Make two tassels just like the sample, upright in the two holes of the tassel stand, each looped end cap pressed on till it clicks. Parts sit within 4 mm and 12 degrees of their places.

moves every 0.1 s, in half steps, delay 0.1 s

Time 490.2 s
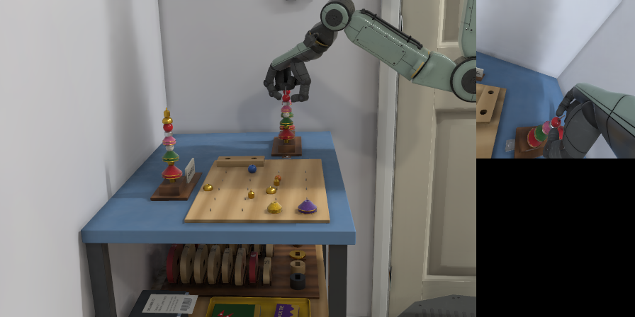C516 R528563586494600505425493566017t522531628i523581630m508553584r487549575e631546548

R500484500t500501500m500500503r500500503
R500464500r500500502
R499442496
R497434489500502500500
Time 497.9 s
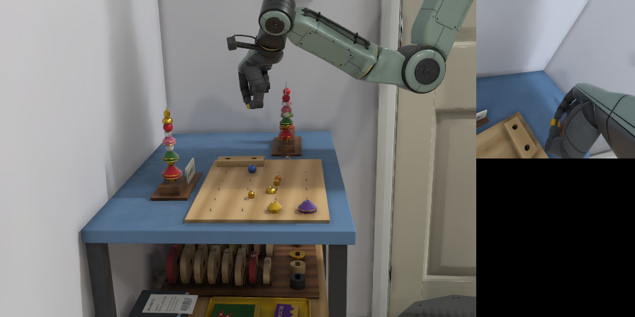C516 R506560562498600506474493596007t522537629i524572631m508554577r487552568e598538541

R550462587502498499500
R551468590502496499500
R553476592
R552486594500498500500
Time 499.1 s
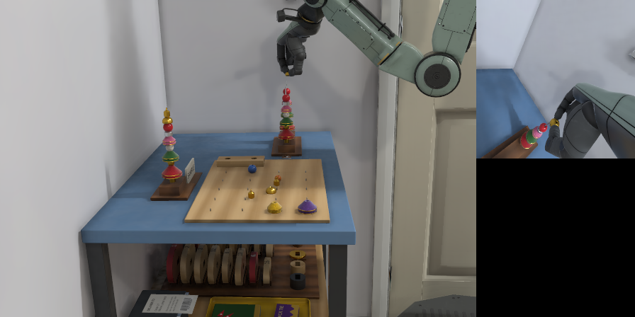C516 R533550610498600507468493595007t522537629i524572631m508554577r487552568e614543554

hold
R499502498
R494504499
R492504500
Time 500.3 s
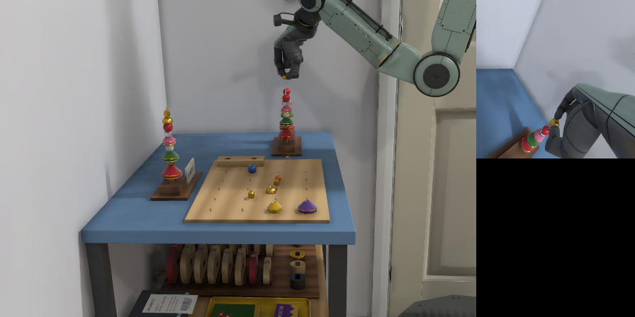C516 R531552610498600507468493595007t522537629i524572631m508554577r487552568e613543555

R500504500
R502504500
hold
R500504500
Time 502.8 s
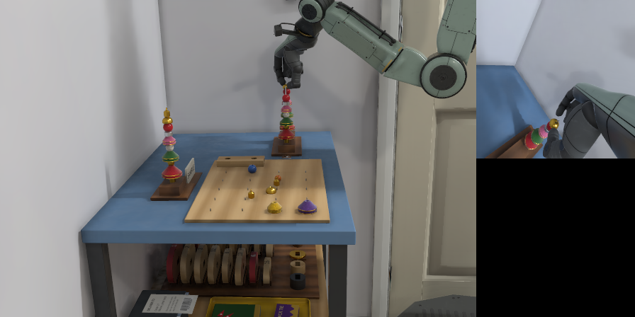C516 R531558610498600507468493595018t522531629i523582631m508552588r487548578e617544553

R495454478500498500500r500500501
R491452454500496500500
R488468425500494500500i500499500
R485490403500494500500
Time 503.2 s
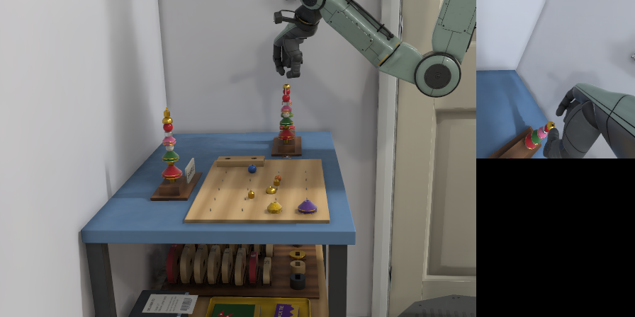C516 R531550607497600507468492594017t522531629i523582631m508553589r487548579e613543553

R485506397499494498500
R485516399499492498500
R482526400498492500500
R484532403498492500500
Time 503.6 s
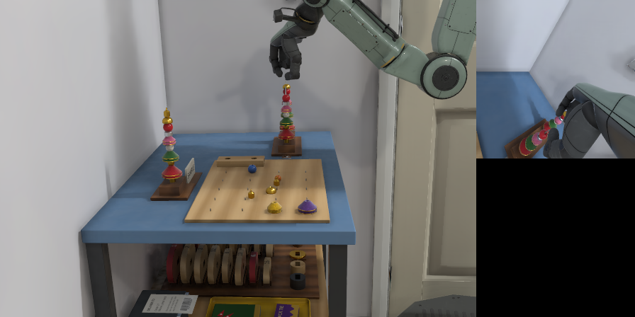C516 R527549584497600508462492592017t522531629i523581631m508553589r487548580e614543548

R485538403498492500500
R485542403498494500500
R485544405498494500500
R486542408498492500500
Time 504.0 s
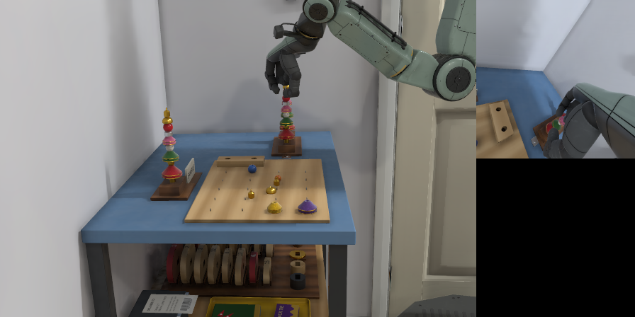C516 R524557562497600508458491590017t522531629i523581631m508553589r487548580e616544543

R486542408498492501500
R485540405498492501500
R485540403498492500500
R486538401496494499500
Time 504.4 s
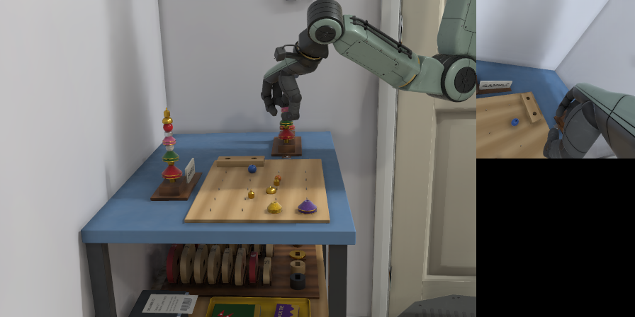C516 R521566541496600508453491588017t522531629i523581631m508553589r487548580e615544539

R485538403496494499500
R483538405498492500500
R484538407498492500500
R486538410498494501500
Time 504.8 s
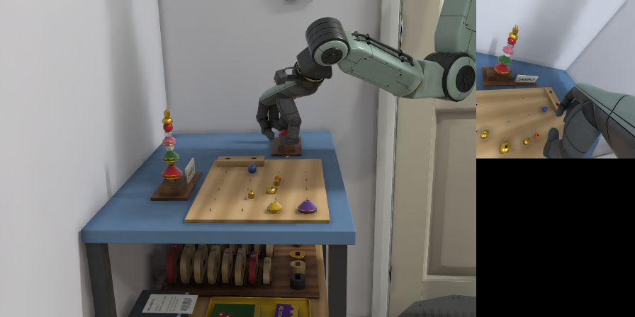C516 R518573523497600507449492586017t522531629i523581631m508553589r487548580e611542533

R487544429498494501500
R492548452
R496544476
R499536496498498500500
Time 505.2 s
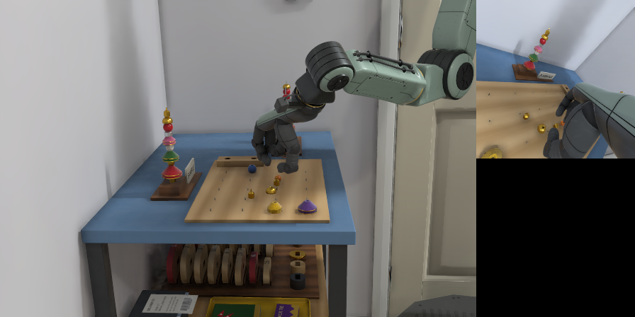C516 R515584504496600507445492583017t522531629i523581631m508553589r487548580e607540526

R500520502
hold
hold
R497508503
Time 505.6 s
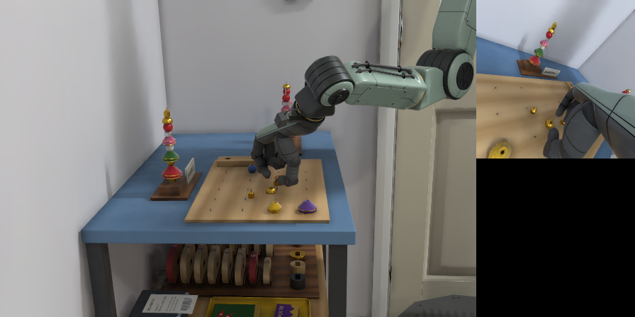C516 R514589503496600507445492583017t522531629i523581631m508553589r487548580e607540526

R492516506
R492518508
R494518507
R497516503
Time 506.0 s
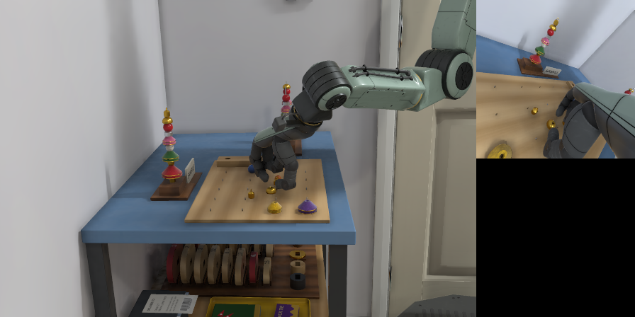C516 R513591504496600506445493583017t522531629i523581631m508553589r487548580e607540527

R498514501
R500512500
R500510500
R500506500
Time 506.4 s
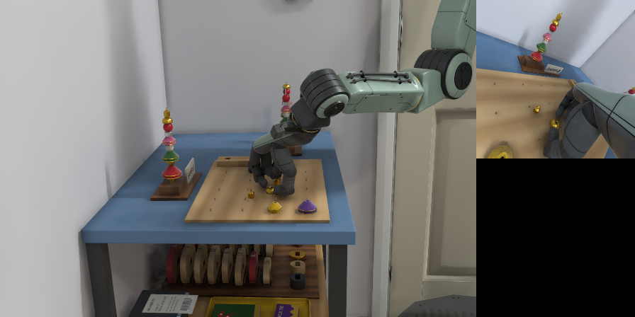C516 R513595505496600506445493583017t522531629i523581631m508553589r487548580e606540527

R500502500
Rt500501500i500498500
Rt500505500i501495500
Ri501495500
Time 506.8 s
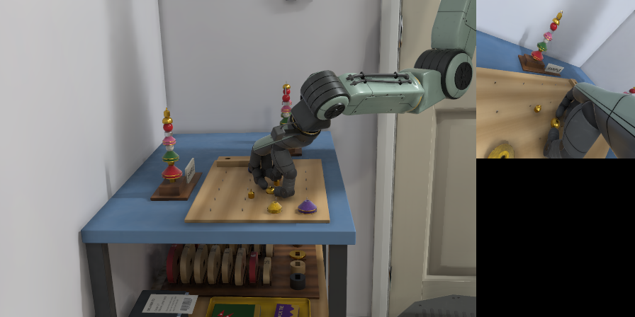C516 R513596505496600506445493583016t522532629i523580631m508553589r487548580e606540527

Ri501495500
Rt500502500i500495500
Rt500502500i500495500
Rt500502500i500495500
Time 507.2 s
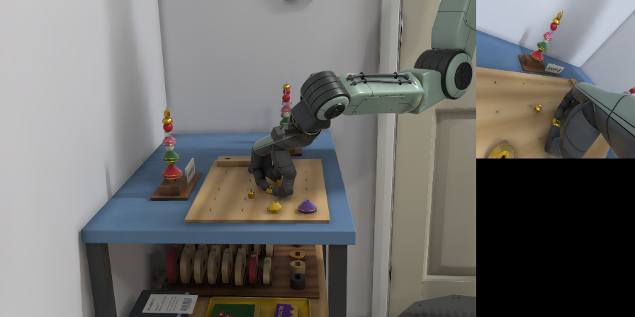C516 R513596505496600506445493583008t522537629i524573631m508553589r487548580e606540527

Rt500499500i500499499
Rt501501499i501497498m500499498r500500498
Rt501502499m500500496r500500496
Rt501504499i501496499
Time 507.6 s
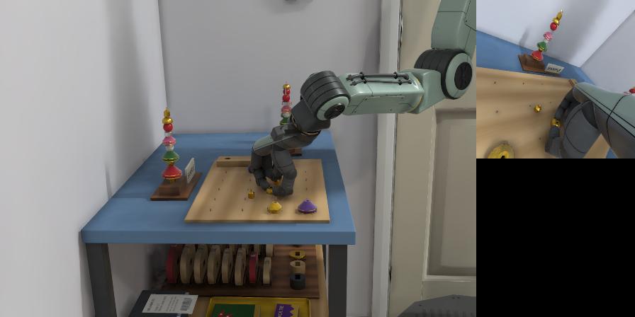C516 R513596505496600506445493583007t522536628i524572630m508552588r487548578e606540527

Rt500504499m500500496r500500496
R500500500i500495498m500500496r500500497
R500496500m500500496r500500497
R500488500m500500496r500501497
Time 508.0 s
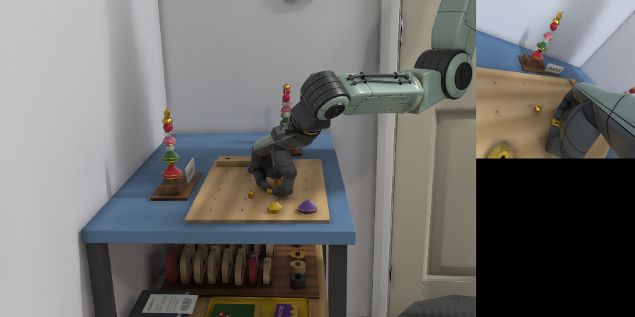C516 R513596505496600506445493583007t522537629i524571631m508553583r487549574e606540527

R500474500
R500462500m500500496r500501497
R500460500
R498466500
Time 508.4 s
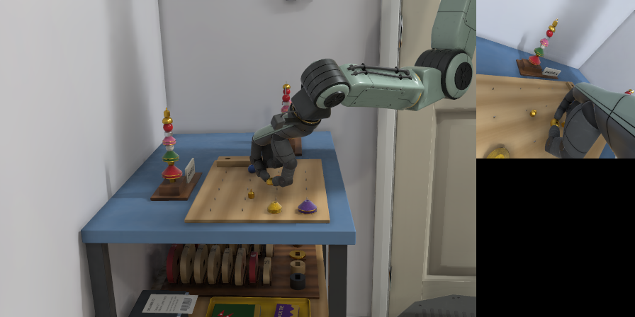C516 R513589505496600506445493583007t522537629i524571631m508553578r487550570e606540527

R498482500m500501499r500502498
R500494500
hold
R500500500
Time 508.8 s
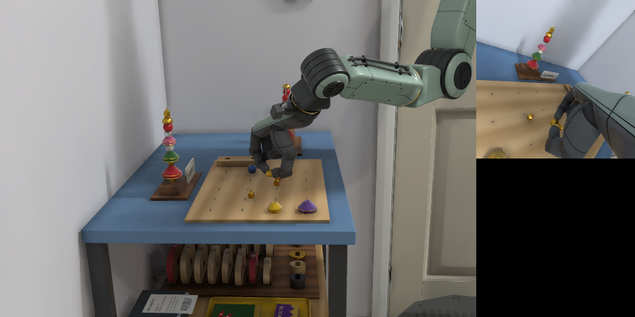C516 R513586505496600506445493583007t522537629i524571631m508554577r487551568e606539526

R500500502
R502494515
R507486531
R515474555
R519466577
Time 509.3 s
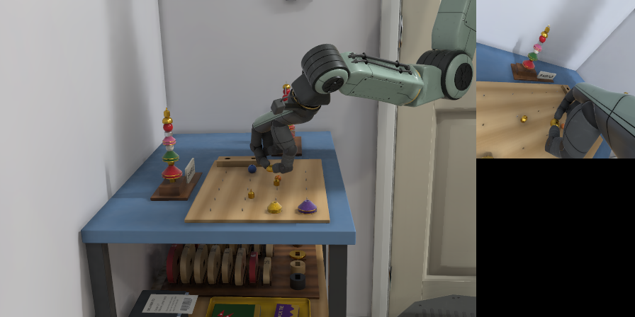C516 R514584509496600506444493583007t522537629i524571631m508554577r487552568e607540528

R521460588
R522458590
R520456592
R518456591
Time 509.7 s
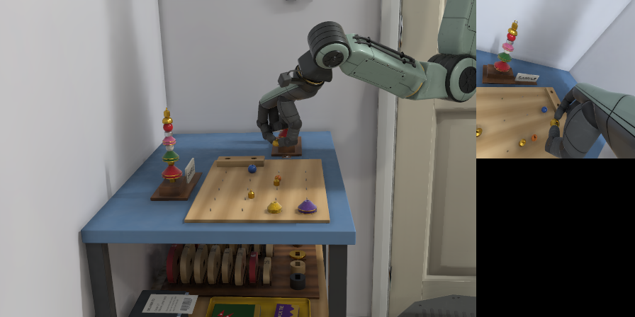C516 R518575529496600505444493583007t522537629i524571631m508554577r487552568e615543537

R520458590
R523460588
R523458588
R522456590
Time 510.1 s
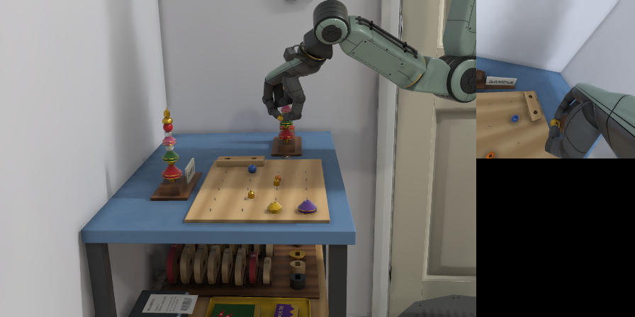C516 R523565549496600505444493583007t522537629i524571631m508554577r487552568e621545542

R519456594
R519458594
R518460591
R514462584
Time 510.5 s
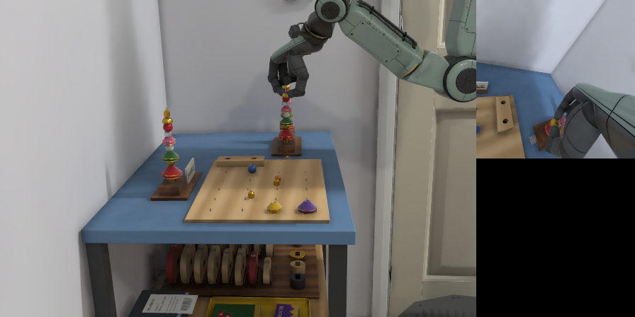C516 R527556569496600505444493583007t522537629i524571631m508554577r487552568e623545546

R512472567
R512484551
R509492539
R505498530
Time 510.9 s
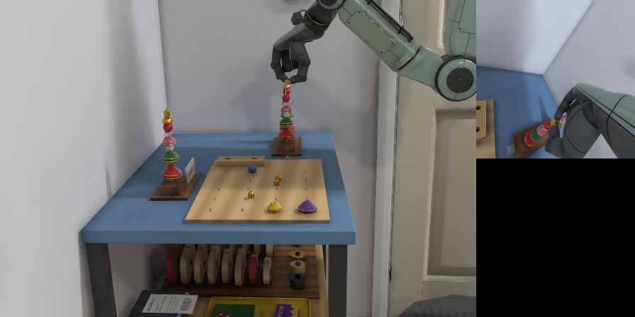C516 R530551582496600505444493583007t522537629i524571631m508554577r487552568e622545548

R502500517
hold
R500500500
hold
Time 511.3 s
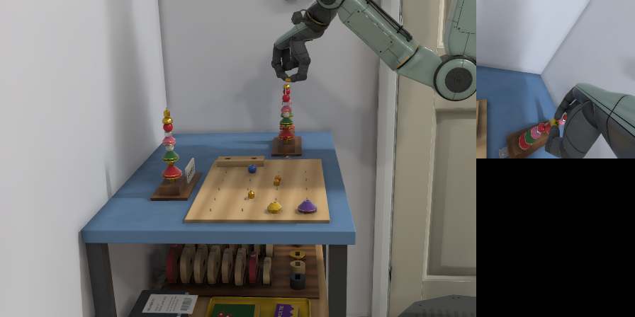C516 R531550587496600506444493583007t522537629i524571631m508554577r487552568e622545549

hold
R496502499
R492502498
R491502496
R491502496
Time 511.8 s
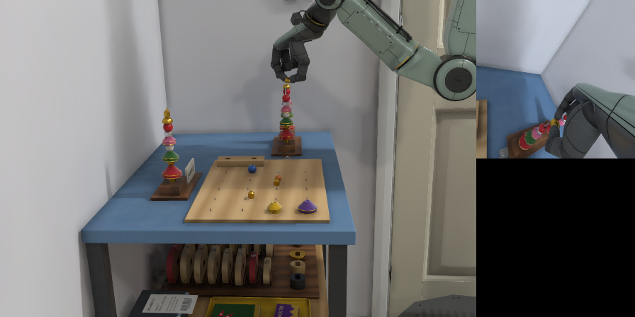C516 R530551586496600506445493583007t522537629i524571631m508554577r487552568e621545549

R494502499
R496504501
R498506501
hold
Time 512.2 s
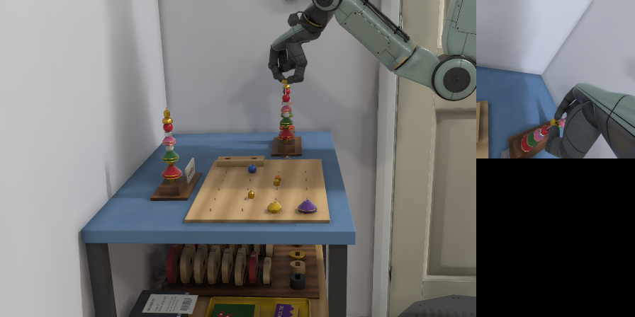C516 R528551586496600506444493583007t522537629i524571631m508554577r487552568e620545549

R500504500
R500504500
R500504498
R500504498
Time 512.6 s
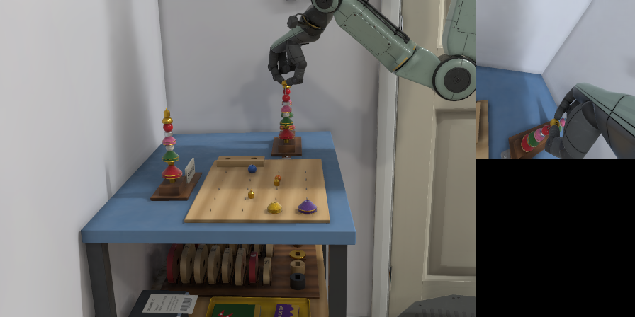C516 R528552586496600506445493583007t522537629i524571631m508554577r487552568e621545549

R500504500
R500504500
R500504500
R500506500
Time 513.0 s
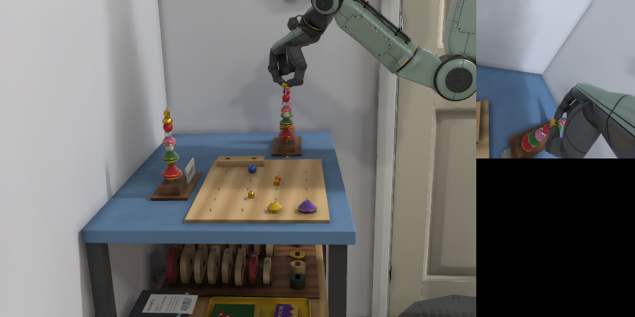C516 R528553586496600506445493583007t522537629i524571631m508554577r487552568e621545549

R500506500
R502506500
hold
hold
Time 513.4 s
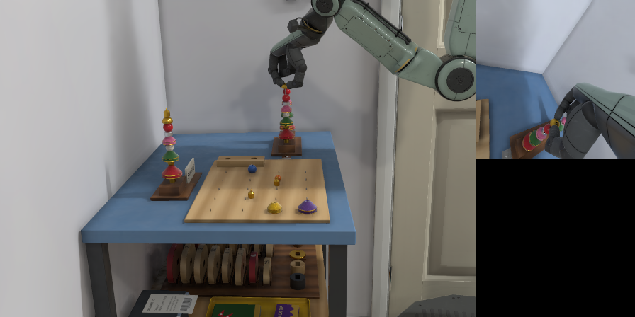C516 R528555586496600506445493583007t522537629i524571631m508554577r487552568e622545549

Rt500505498i501496499
hold
hold
R500506500
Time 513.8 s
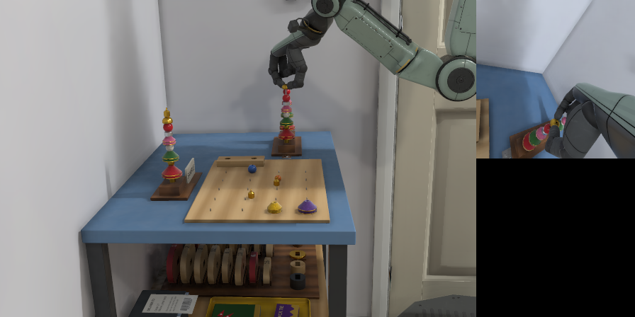C516 R528555586496600506445493583007t522537629i524571631m508554577r487552568e622545549

R498512500t500503498i500497498
R498514500t500501499i500499499
R500514500t500499500i500501500
R500510500
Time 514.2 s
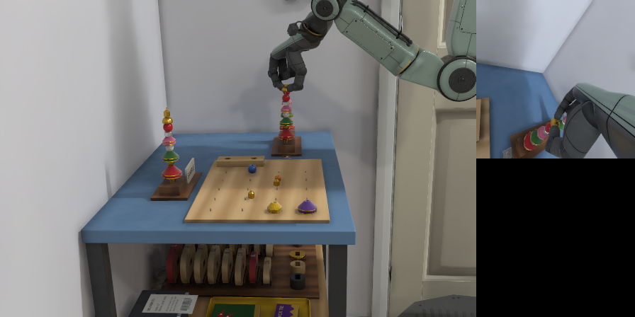C516 R528557586496600506445493583007t522537629i524572631m508554577r487552568e623545548

Rt500498500i500501500
Rt500497500i499505500m500499504r500498504
Rt500494501i499508499m500500507r500499506
Rt500494501i499508499m500500507r500499506
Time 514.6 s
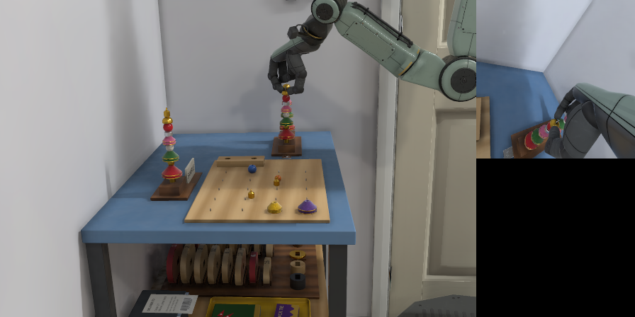C516 R528558586496600506445493583009t522535629i524573631m508554577r487552568e624545548

Rt500497500m499500507r500499506
R500498500t500500499m499499506r500498505
R500484500t500502499r500499504
R499468496r500499503
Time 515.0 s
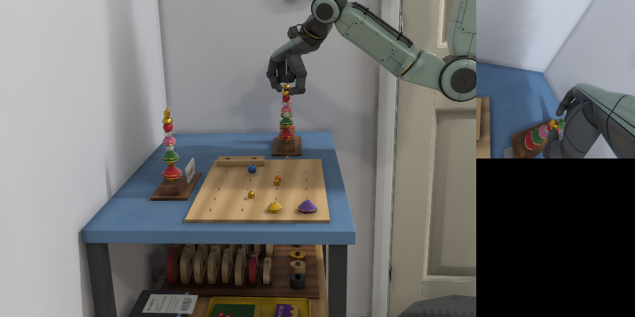C516 R528558586496600506445493583019t522530629i523581630m508553587r487549577e624545548

R495464478m500500501
R493472455500498500500t500501500i500498500r500500501
R489500429500494500500t500504500i500495500
R490530411500494500500t500504500
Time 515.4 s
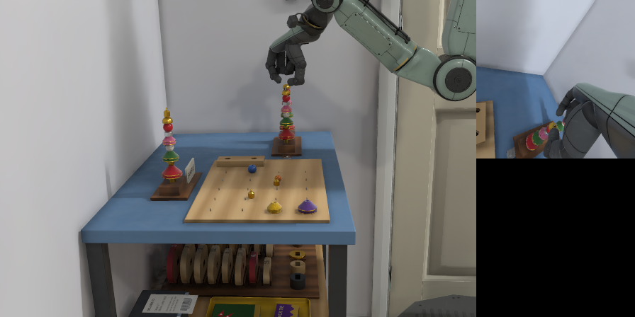C516 R527551581496600506444492583017t522531628i523581630m507552589r487548580e620545548

R489544404500494500500t501500500i500499500
R489544406498492500500t501502500i501498499m500500499r500500498
R488544408498492500500t500500501i500499500m500500501r499500500
R488546410498494500500t500499500i500499500r500500501
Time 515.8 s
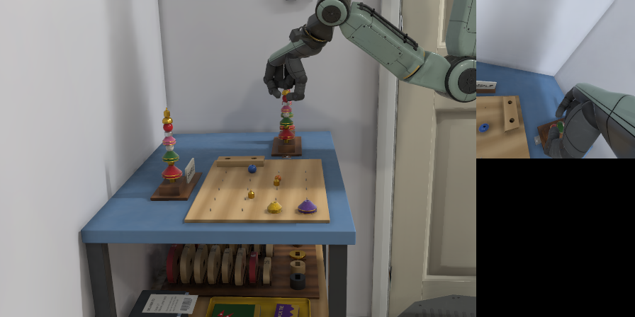C516 R525559561495600507440492580012t523534628i523578630m508552589r487548579e623545545

R486548410498494500500t500502499i500496499m500500499r500500499
R482548409498492500500t500500499i500499500m500501500r501500500
R484546409498492500500t500503499i500498499m500500499r500500499
R487542412498494500500t500501501i500502501m500500501r500500501
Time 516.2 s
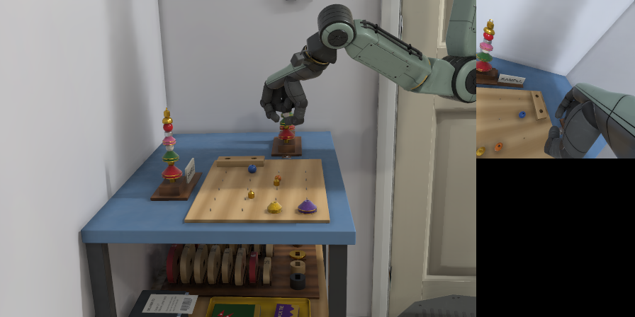C516 R521569540495600507436492576009t523535628i524575630m508552588r487548579e622545542

R489542413498494501500
R488542417498492501500
R490546433
R493550455498496500500
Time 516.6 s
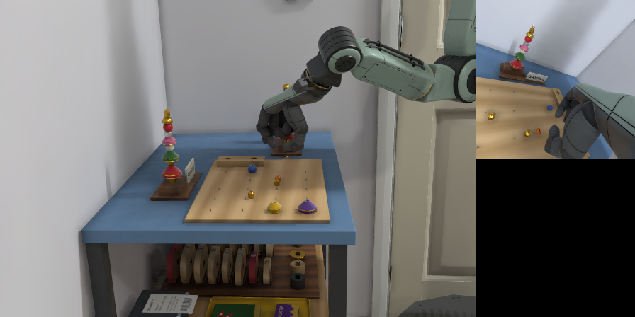C516 R519579521495600507432491573010t523536629i524577631m508552589r487548580e619544538

R498548477
R500536492
R500518500
hold
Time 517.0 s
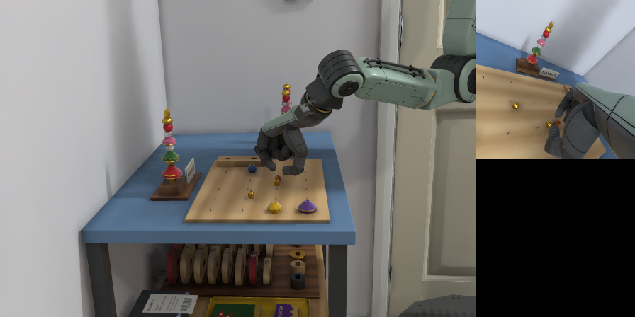C516 R518589514495600506431492572010t523536629i524577631m508552589r487548580e618544536

R500500502
hold
R500502500
R495506503
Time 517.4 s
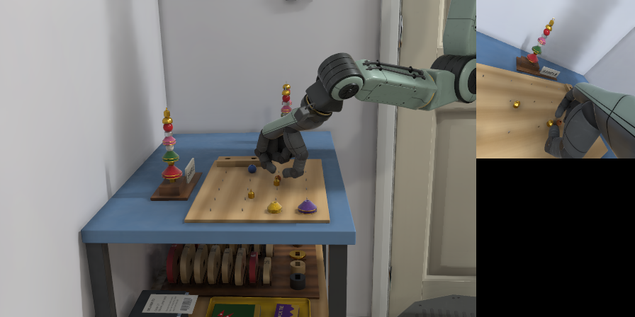C516 R518590515495600506431492572010t523536629i524577631m508552589r487548580e618544536

R490514506
R490518506
R493518502
R496514499
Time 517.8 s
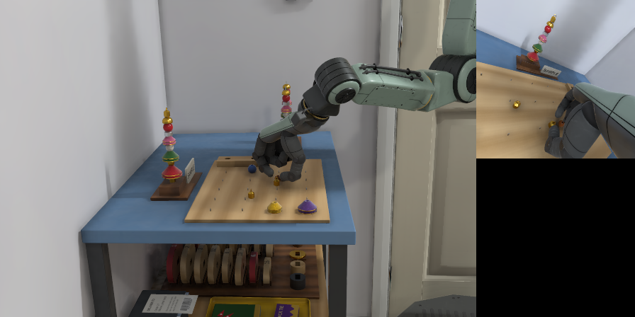C516 R516592516495600506431492572010t523536629i524577631m508552589r487548580e618544536

R500514500
R500514500
R500512500
R500506500
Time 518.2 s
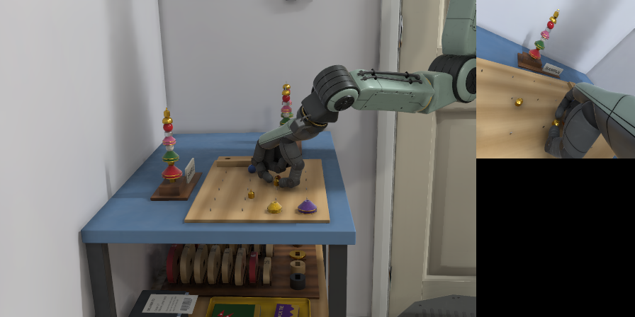C516 R516595515495600506431492572010t523536629i524577631m508552589r487548580e617544536

hold
R500506502t500501500i500498499
Rt500504501i500495500
Ri500495500
Rt500503501i500495500
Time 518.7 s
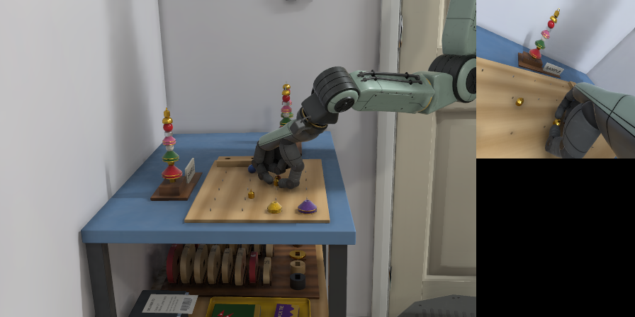C516 R516596515495600505431492572006t522539628i524574631m508552589r487548580e617544536

Ri501495500
Ri501495500
Rt500499500i500498500
Ri500499499r500500499
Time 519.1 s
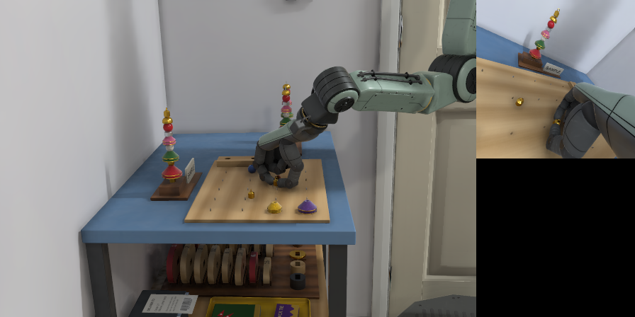C516 R516596515495600505431492572002t522540628i525569631m508552589r487548580e617544536

R502504500t500502499i500497498m500500496r500500496
R502498500t501503499
R502490500t501504499i501496498m500500496r500500496
R500474500i501497499m500500496r500500497
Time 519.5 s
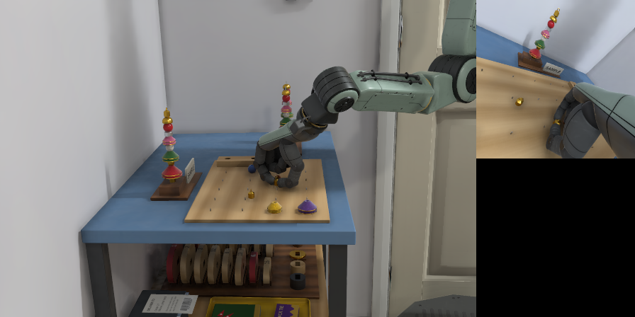C516 R516596515495600506431492572001t522540628i524568630m508552586r487548576e617544536

R500462502t500503500r500500497
R500462502t500502500i500498500m500500496r500501497
R500468500
R498480500m500500499r500501500
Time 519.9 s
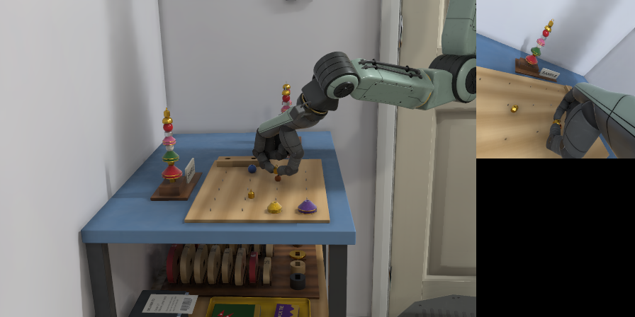C516 R516588516495600506431492572001t522541628i525568631m508552581r487549572e617544536

Rm500500501
R500500500
hold
R501500502
R504490516
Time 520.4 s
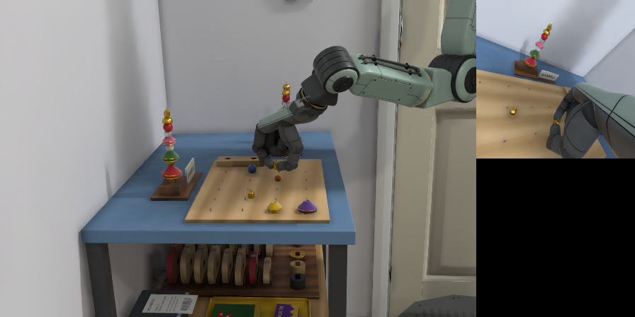C516 R516587516495600506431492572001t522541629i524569631m508552581r487550573e616543536

R507478531
R511460552
R515446572
R516438583
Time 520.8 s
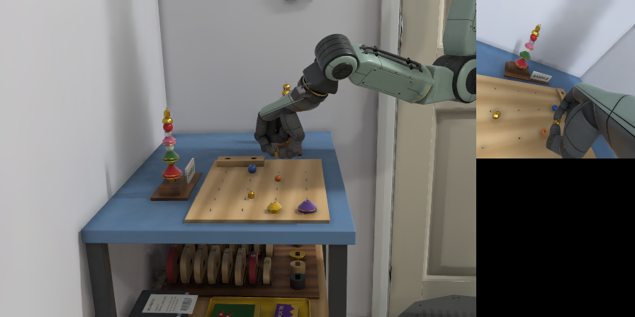C516 R518580524495600505431492572001t522541629i524569631m508552582r487550573e619544538

R517436587
R515436586t501504499i501496498
R513436588m500501499r500500499
R515440588i501495498m500501498r500501498
